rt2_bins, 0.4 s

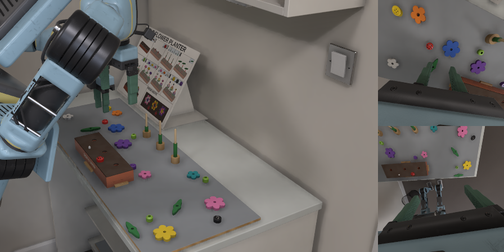R 375 -214 335, 0 0 -100, 0 -100 0, 110. L 567 205 97, 0 0 -100, -4 -100 0, 42. Base. Camera -214 -1161 784, 59 68 -44, 76 -65 1

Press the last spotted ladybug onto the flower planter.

0 128 128 128 128 128 128 0 149 159 100 128 128 121 158 128 128 128
